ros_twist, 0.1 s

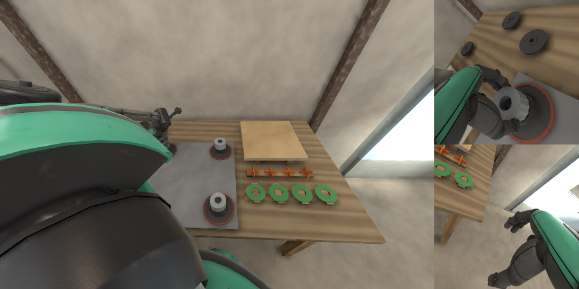R 401 -338 217, 1 1 -100, 91 42 1, 84, tips 15 -3 124, 24 96 125, 6 96 125, -10 40 66, -22 39 59. L 255 666 70, 0 0 -100, 23 -97 0, 50, tips 13 -15 124, 24 -79 125, 7 -80 125, -10 -43 56, -22 -42 51. Base. Head 45 42. Camera 88 58 582, 48 53 -70, 71 -71 -5

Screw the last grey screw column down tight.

right_twist: {linear: {x: 0.000, y: 0.000, z: 0.000}, angular: {x: 0.00, y: 0.00, z: 0.00}}
right_gripper: {position: 0.085}
right_thumb: {thumb_x: 0.000, thumb_y: 0.000, thumb_z: 0.000}
right_index: {index_x: 0.000, index_y: 0.000, index_z: 0.000}
right_middle: {middle_x: 0.000, middle_y: 0.000, middle_z: 0.000}
right_ring: {ring_x: 0.000, ring_y: 0.000, ring_z: 0.000}
right_little: {little_x: 0.000, little_y: 0.000, little_z: 0.000}
left_twist: {linear: {x: -0.001, y: -0.001, z: -0.005}, angular: {x: 0.01, y: 0.00, z: -0.68}}
left_gripper: {position: 0.035}
left_thumb: {thumb_x: 0.000, thumb_y: 0.000, thumb_z: 0.000}
left_index: {index_x: 0.000, index_y: 0.000, index_z: 0.000}
left_middle: {middle_x: 0.000, middle_y: 0.000, middle_z: 0.000}
left_ring: {ring_x: 0.000, ring_y: 0.000, ring_z: 0.000}
left_little: {little_x: 0.000, little_y: 0.000, little_z: 0.000}
cmd_vel: {linear: {x: 0.000, y: 0.000}, angular: {z: 0.00}}
head: {pan: 0.00, tilt: 0.00}
